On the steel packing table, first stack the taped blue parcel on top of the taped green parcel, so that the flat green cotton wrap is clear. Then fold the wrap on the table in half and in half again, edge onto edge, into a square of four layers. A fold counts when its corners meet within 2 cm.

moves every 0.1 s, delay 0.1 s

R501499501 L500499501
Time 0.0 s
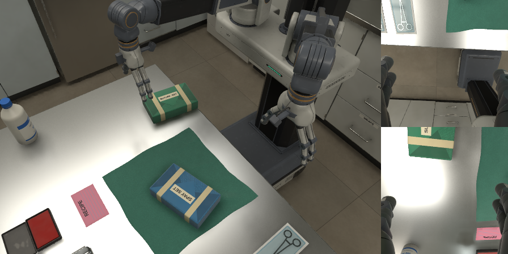C550 R459679444500600500557500418126t500425646i512574647m488574647e475625463 L565661374500600500443500582126t500575645i512426647m488426647e573610395

R500499505 L495500501500503500500
R499500510 L486501500500506500500
R497500516 L477503500500510500500
R497500520 L471504499500512500500
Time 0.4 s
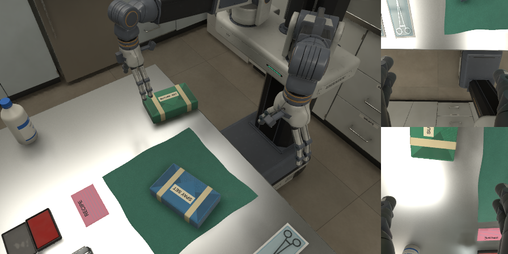C550 R459680447500600500557500418126t500425646i512574647m488574647e475625465 L561661374500600500447500585126t500575645i512426647m488426647e571610395

R496500524 L468506499500513500500
R495501527 L465508499500514500500
R493501529 L462511499500515501500
R493501531 L460513499500516501500
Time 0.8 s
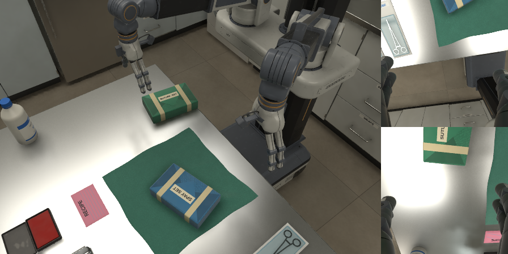C550 R457681456500600500557500418126t500425646i512574647m488574647e474626473 L548665373500600500464500593126t500575645i512426647m488426647e560612393

R494501533 L460515499499516500500
R495502534 L460516498499517500500
R495501536 L462517498500517501500
R495500537 L463521498500517501500
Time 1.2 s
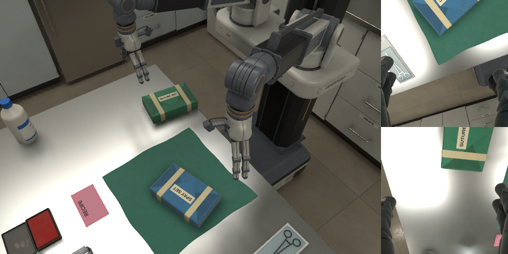C550 R454682469500600500557500418126t500425646i512574647m488574647e473627484 L531671371501600500487500599126t500575645i512426647m488426647e545617392

R495500539 L466523499500518501500
R494502539 L468524500500518500500
R493502537 L472524500500517500500
R493503535 L474525500500517500500
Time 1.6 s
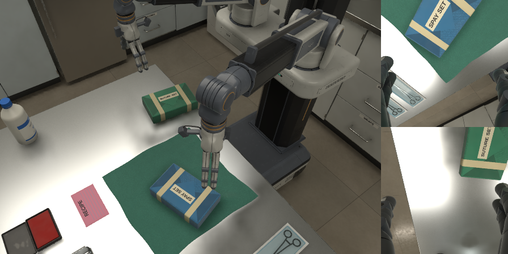C550 R452682484500600500557500418126t500425646i512574647m488574647e471628498 L517681370501600501512499599126t500575645i512426647m488426647e533625390

R493502534 L478525500500517501500
R494502532 L481525500500517501500
R495500531 L484526500499516501500
R495500530 L486527500499515500500
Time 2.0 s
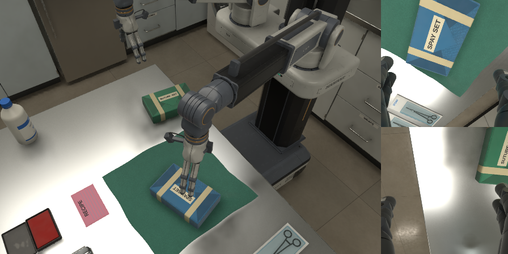C550 R449684498500600500557500418126t500425646i512574647m488574647e469629509 L508692370500600501535499594126t500575645i512426647m488426647e524634389

R495500529 L488526500500514500500
R496500525 L490525500500513500500
R497499521 L493523500500512501500
R498498519 L496521500500511501500
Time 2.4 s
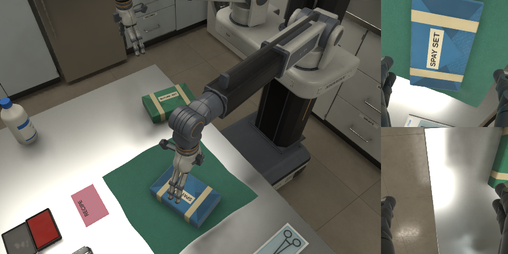C550 R446684508500600500557500418126t500425646i512574647m488574647e468630519 L503704369501600500553499585126t500575645i512426647m488426647e519644388

R500498513 L498514500500508500500
hold
R501499502
hold
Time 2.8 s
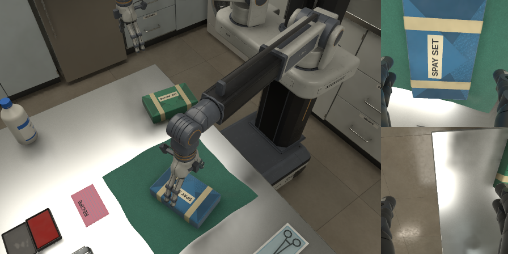C550 R446684513500600500557500418126t500425646i512574647m488574647e468630523 L502709369501600500561499580126t500575645i512426647m488426647e518650388

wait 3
R501498500 L501497501
R502497501
hold
hold
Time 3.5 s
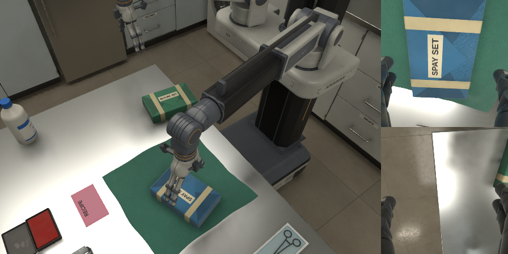C550 R446684513500600500557500418126t500425646i512574647m488574647e468630523 L502708369501600500560499580126t500575645i512426647m488426647e518649388

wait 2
Lt500505497i500495497m500495497
L501498501t500515491i500485492m500485492
Lt500523484i500476486m500476486
Lt500522483i500477485m500477485
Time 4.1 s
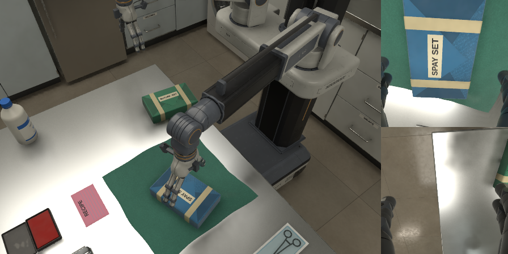C550 R446684513500600500557500418126t500425646i512574647m488574647e468630523 L502708369501600500560499580126t500584641i512418642m488418642e518649388

Li500484488m500484488
hold
Li500497497m500497497
hold
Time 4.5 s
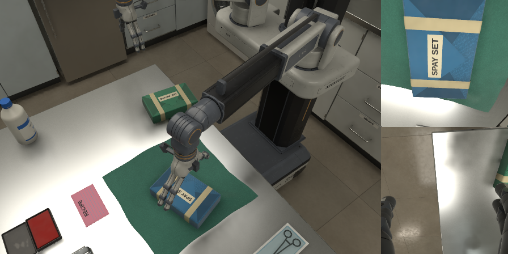C550 R446684513500600500557500418126t500425646i512574647m488574647e468630523 L502708369501600500560499580126t500602626i512398629m488398629e518649388

L501500500i500501500m500501500
L502504500t500497503i500502502m500502502
L502509499t500496504i500504503m500504503
L501513499t500495504i500506503m500506503
L500517499t500494505i500505502m500505502
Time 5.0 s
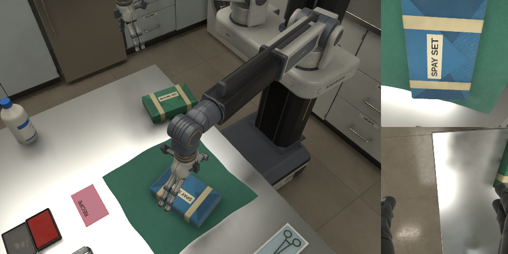C550 R446684513500600500557500418126t500425646i512574647m488574647e468630523 L502710369501600500560499580126t500600628i512400631m488400631e518651388

L499519500500501501500t500493505i500505502m500505502
L499520500i500506504m500506504
L500519499t500495504i500506504m500506504
L500518499t500492507i500505504m500505504
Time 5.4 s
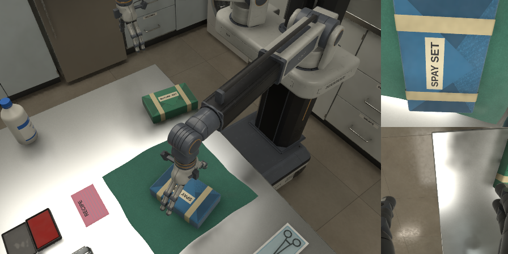C550 R446684513500600500557500418126t500425646i512574647m488574647e468630523 L502718368500600501561500579126t500593633i512408635m488408635e518657388

L501514500t500497503i500504504m500504504
L501511501t500495504i500504503m500504503
L501505501t500496502i500501501m500501501
Lt500492504i500504502m500504502
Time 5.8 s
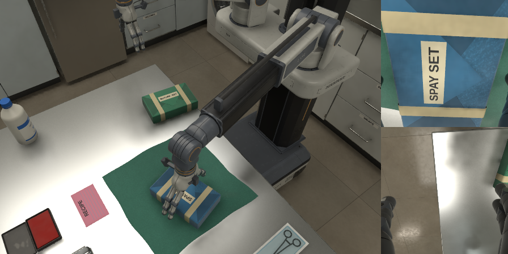C550 R446684513500600500557500418126t500425646i512574647m488574647e468630523 L502725368500600501561500579126t500587638i512413639m488413639e518663387

Lt500498501i500502501m500502501
Lt500497502i500504502m500504502
Lt500495502i500505502m500505502
Lt500494504i500508505m500508505
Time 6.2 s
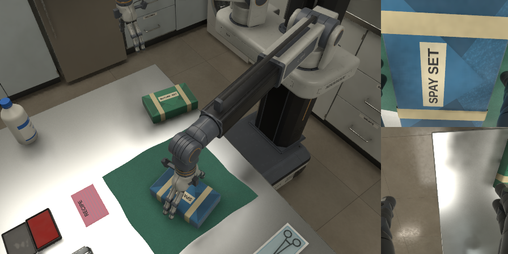C550 R446684513500600500557500418126t500425646i512574647m488574647e468630523 L502726368500600500561500579126t500582641i512417641m488417641e518664387

Lt500491503i500510505m500510505
Lt500493502i500509504m500509504
Lt500493501i500510502m500510502
Li500512501m500512501
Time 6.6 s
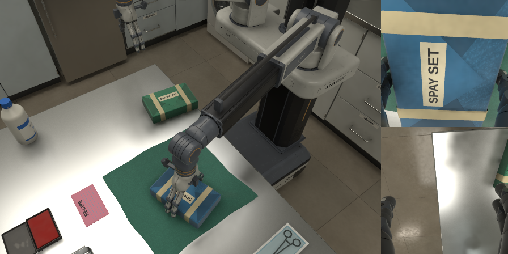C550 R446684513500600500557500418126t500425646i512574647m488574647e468630523 L502725368500600500561500579126t500572645i512427646m488427646e518664387

Lt500497500i500507500m500507500
Lt500494500i500500501m500501500
Lt500494502i500504501m500503501
Lt500487505i500513503m500512503
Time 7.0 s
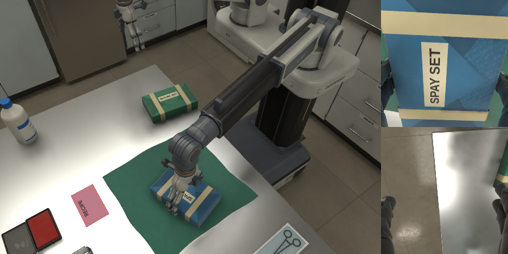C550 R446684513500600500557500418126t500425646i512574647m488574647e468630523 L502726368500600501561500579118t500568645i512433647m488433646e518664387

Lt500479505i500521503m500522503
Lt500476504i500521503m500522503
Lt500476503i500521502m500522502
Li500521502
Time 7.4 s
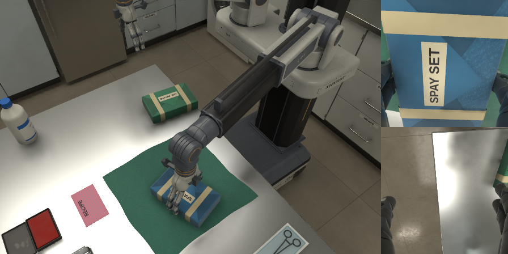C550 R446684513500600500557500418126t500425646i512574647m488574647e468630523 L502725368500600500561500579110t500564647i512437647m488437647e518664387

Lm500521502
hold
L500498500
L499491501t500482502i500518502m500519502
L499483502t500483502i500517502m500518502
L499476504t500484502
L500472505t500485503i500516502m500517502
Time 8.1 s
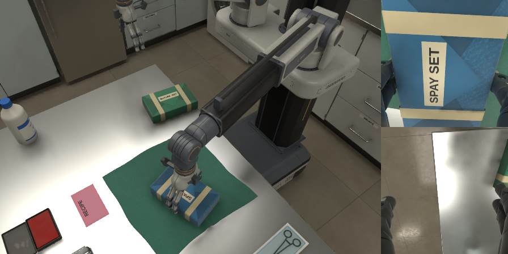C550 R446684513500600500557500418126t500425646i512574647m488574647e468630523 L501723368500600500561500579108t500563647i512438647m488438647e518662388

L499472507500498500500t500486503i500515502m500516502
L497472510500497500500
L495473518500494500500t500486503i500514502m500515502
L494473525500492500500
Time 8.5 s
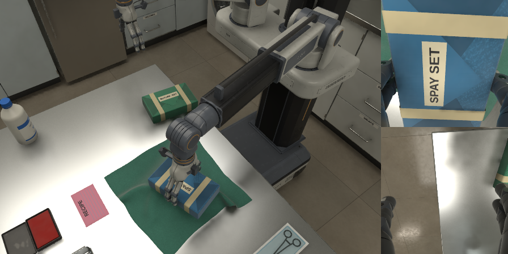C550 R446684513500600500557500418126t500425646i512574647m488574647e468630523 L501713371500600500559500581109t500564647i512438647m488438647e517653390

L494478529500491500500
L494483531500490500500
L493489534500489500500
L494493537500488500500
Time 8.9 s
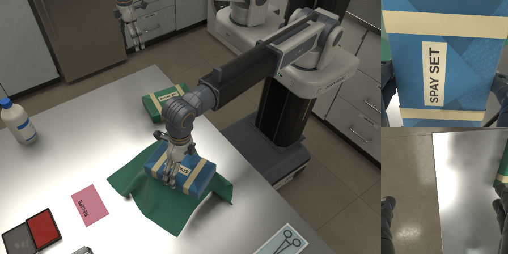C550 R446684513500600500557500418126t500425646i512574647m488574647e468630523 L498706382500600500549500587109t500564647i512438647m488438647e515647400

L494495540500488500500
L494496541500488500500
L494497542500487500500
L495498543501487500500
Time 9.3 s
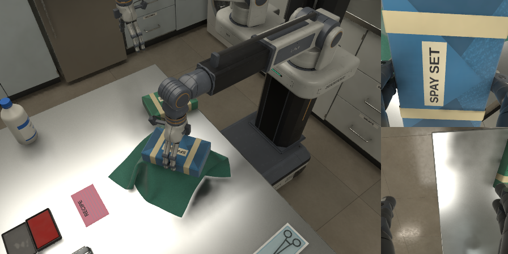C550 R446684513500600500557500418126t500425646i512574647m488574647e468630523 L495704397500600500533500594109t500564647i512438647m488438647e513646414

L495498544501487501500
L495497544500487501500
L496497545500486500500
L497497546500486500500
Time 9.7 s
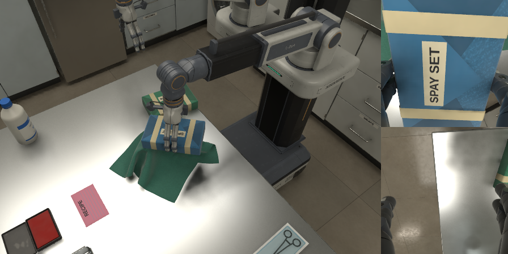C550 R446684513500600500557500418126t500425646i512574647m488574647e468630523 L492705415500600500515500599109t500564647i512438647m488438647e513646429

L497497546501486500500
L496497545501487500500
L495496542501487500500
L494496541500487500500
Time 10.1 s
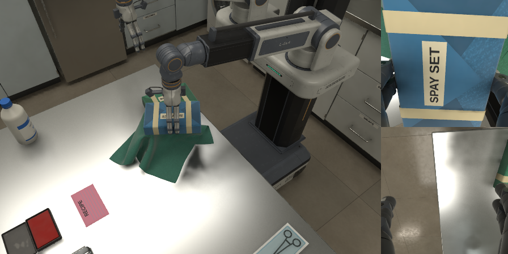C550 R446684513500600500557500418126t500425646i512574647m488574647e468630523 L490705433500600500495500600109t500564647i512438647m488438647e512646445

L495495538500487500500
L496496536500488501500
L497498533501489501500
L496501532501489500500
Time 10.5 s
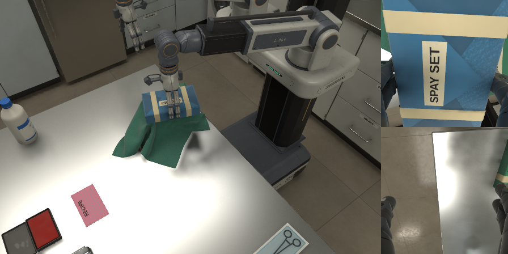C550 R446684513500600500557500418126t500425646i512574647m488574647e468630523 L488704449500600500477500597109t500564647i512438647m488438647e510646458

L496504529501489500500t500486502i500515502m500516502
L497505527500490500500
L496506525500491501500
L495505523500493501500
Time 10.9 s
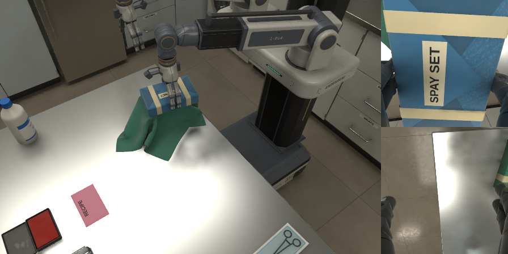C550 R446684513500600500557500418126t500425646i512574647m488574647e468630523 L486706461501600500462500593109t500564647i512438647m488438647e509648467

L496505519500495500500
L499504515
L500501508
hold
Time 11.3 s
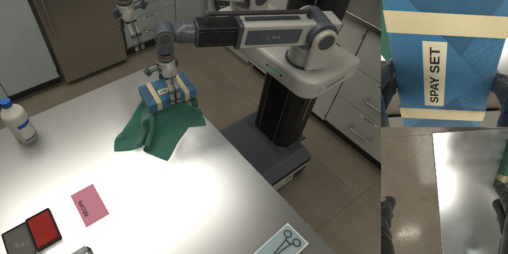C550 R446684513500600500557500418126t500425646i512574647m488574647e468630523 L484710469501600500455500590109t500564647i512438648m488438647e508651474

L501497501i500513501m500515502
hold
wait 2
L502492500
L502486500t500487502
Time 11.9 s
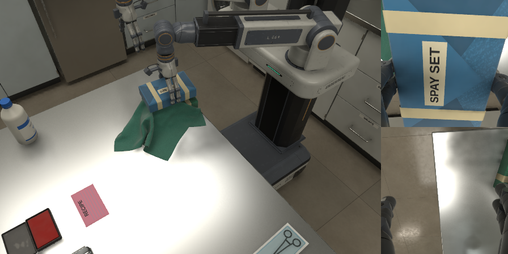C550 R446684513500600500557500418126t500425646i512574647m488574647e468630523 L484710470500600500456500590109t500564647i512438647m488438647e508651474

L502479500t500488502
L502476500
L502474500i500512502m500514502
L501474500m500513502
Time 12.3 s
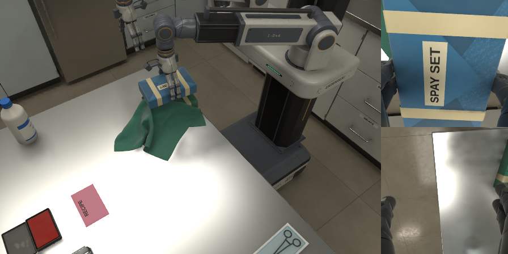C550 R446684513500600500557500418126t500425646i512574647m488574647e468630523 L484704470500600500456500590109t500565646i512439647m488439647e508646474

L501476500
L501481500
L501488500
hold
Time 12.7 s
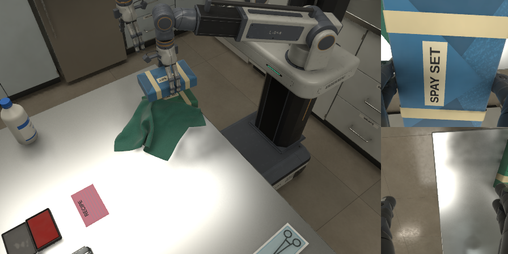C550 R446684513500600500557500418126t500425646i512574647m488574647e468630523 L484696469500600500456500590109t500565646i512438648m488439647e508639474

hold
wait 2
L503491500
L505484500
L506477499
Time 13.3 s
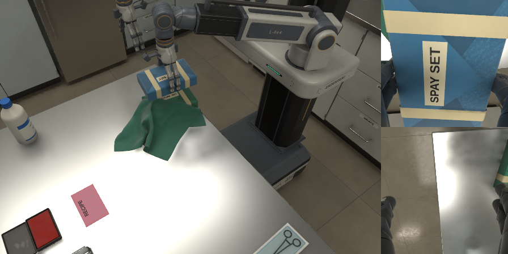C550 R446684513500600500557500418126t500425646i512574647m488574647e468630523 L484694469501600500456500590109t500565646i512438648m488439647e508638474

L507474498
L509472498
L509473498
L508476499
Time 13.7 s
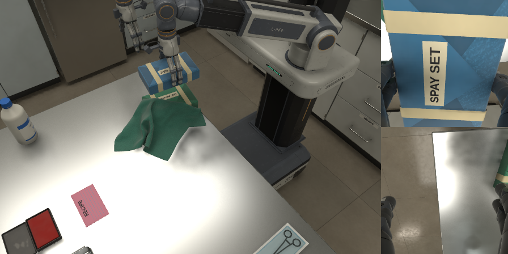C550 R446684513500600500557500418126t500425646i512574647m488574647e468630523 L487685469500600500456500590109t500565646i512438648m488439647e510631474

L506480499
L504487499
hold
hold
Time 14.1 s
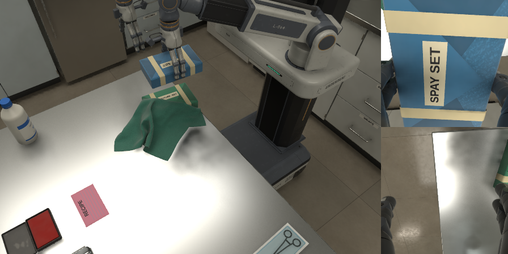C550 R446684513500600500557500418126t500425646i512574647m488574647e468630523 L489678468500600500456500590109t500565646i512438648m488439647e511625473

hold
hold
R503499494500502501500t500503500i500497500m500497500 L504497493500499500500
R505499488500504501500t500504501i500497501m500497501 L507497484
R508499483500506500500t500503500i500497500m500497500 L510497477500498501500
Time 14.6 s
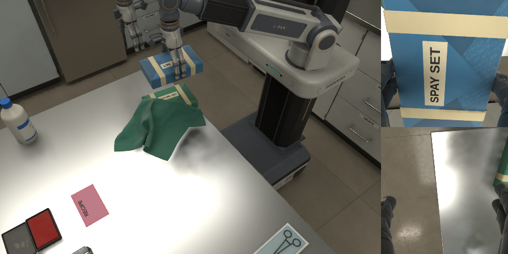C550 R446684511499600500556500417126t500427646i512572647m488572647e468630522 L490678466501600500455500589109t500565646i512439648m488439647e512625472

R510499481500507500500t500503501i500498501m500498501 L511497476
R511499478500507500500t500510503i500492502m500492502 L512498473500498500500
R511499477500507500500t500503499i500497499m500497499 L513498470
R511500474500507500500 L514499467500498500500
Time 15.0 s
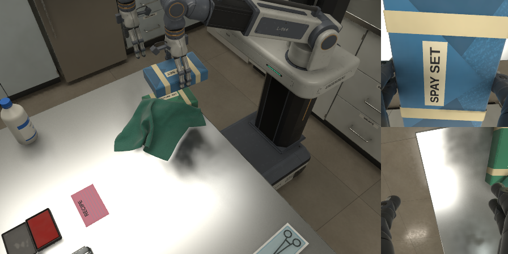C550 R450684503499600500548501412117t500433648i512567648m488567648e471630516 L494678456500600501453500588109t500565646i512439648m488439647e515625464

R512500472500508500500t500502498i500497498m500497498 L515499465
R514500470499508500500t500502499 L517500463499498500500
R515501469499508500500t500507500i500496500m500496500 L519499462499498500500
R515501468500509500500t500503500i500495500m500495500 L521498460499498500500
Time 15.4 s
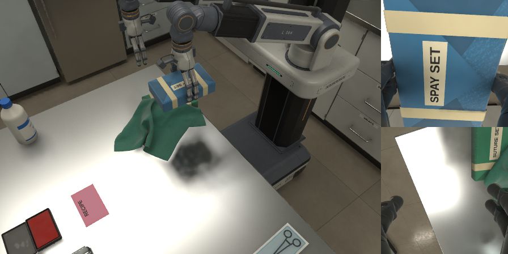C550 R455685491499600500538500407110t500436646i512563647m488563647e474630507 L500679441500600500451500587109t500565646i512438648m488439647e520626452

R515501467500509500500t500506500i500495500m500495500 L522498459500498500500
R515501466499509500500t500507500i500495500m500495500 L524499459500498500500
R515501465499509500500t500505500i500495500m500495500 L527500459499498500500
R514500464500510500500t500506500i500495500m500495500 L528500458499498500500
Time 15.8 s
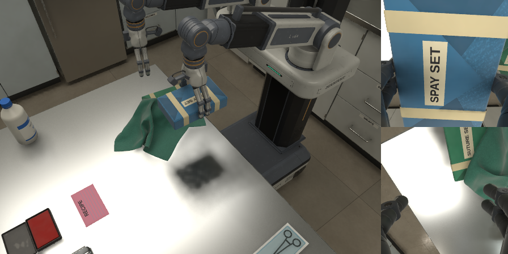C550 R460686477499600500525501403097t500443646i512558647m488558647e479631495 L509680424500600501448499586109t500565646i512438648m488439647e527626439

R514500463500510500500i500495500m500495500 L527499457499498500500
R515500463499510500500t500506500i500495500m500495500 L527500457500497500500
R516501462499509500500t500507500i500495500m500495500 L528500458
R515503460499509500500i500495500m500495500 L530501459499498500500
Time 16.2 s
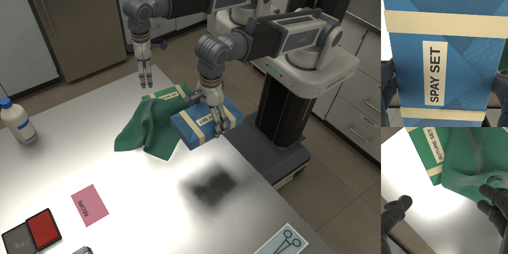C550 R466686462499600501512501401086t500449646i512552646m488552646e482631482 L520681407500600501446499584109t500565646i512438648m488439647e535627424

R514506459500510500500t500503500i500495500m500495500 L532502460499498500500
R515507459500510500500t500505500i500495500m500495500 L534503461499497500500
R516509459499510500500t500503500i500495500m500495500 L534502462
R517512461499509500500t500506500i500495500m500495500 L534500463499498500500
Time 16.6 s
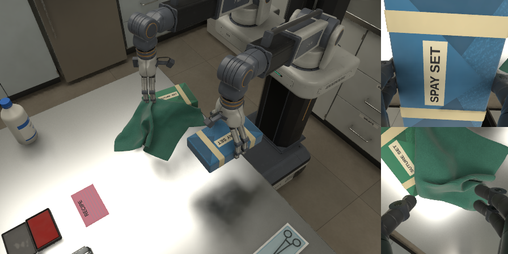C550 R472689445499600501498501400075t500455646i512546646m488546646e486633466 L532683390500600500443499582109t500565646i512439648m488439648e545629410

R517514464499509500500t500504500i500495500m500495500 L534499464500498500500
R515515467500509500500i500495500m500495500 L534499466500497500500
R512515470500509500500t500504500i500495500m500495500 L534500469
R509515474499509500500t500504500i500495500m500495500 L533501471499498500500
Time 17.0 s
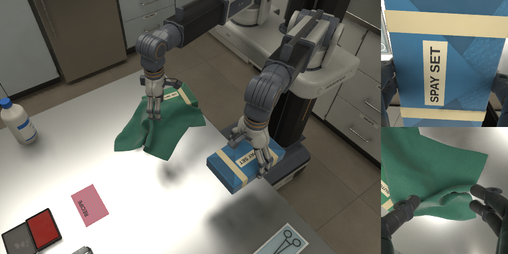C550 R478696430500600501485501401065t500459646i512541646m488541646e491638453 L546684375499600501440499580109t500565646i512439648m488439647e556630397

R508515479499509500500t500505500i500495500m500495500 L531502473499498500500
R508516483499509500500t500502499i500499500m500499500 L530502474499498500500
R508517486499508500500t500507499i500495500m500495500 L530502476499498500500
R506520489499507500500t500502500i500497500m500497500 L529502478
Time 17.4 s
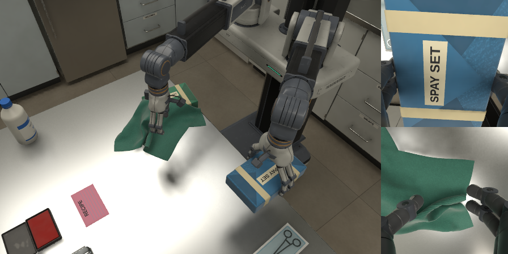C550 R481703421500600501472501404056t500464645i512537646m488537646e493644444 L559687363499600500439499579109t500565646i512439648m488439648e567631387

R504521492500507500500t500504500i500496500m500496500 L527501480500498499500m500514502
R503522494500507500500t500498500i500499500m500499500 L524501482
R503521495500507500500 L522501483499498500500
R503519496499506500500t500498500 L520501486
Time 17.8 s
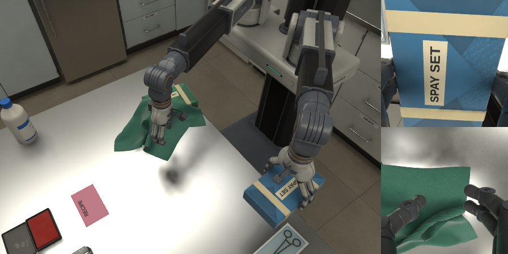C550 R482712417500600501463501407050t500466645i512533647m488533647e495652440 L569689355500600501437499578109t500565646i512439648m488439648e575633378

R503516497499505501500 L517500488499499500500
R502509499 L510498494
R501503501500501500500 L504497499
L500496502500500500500
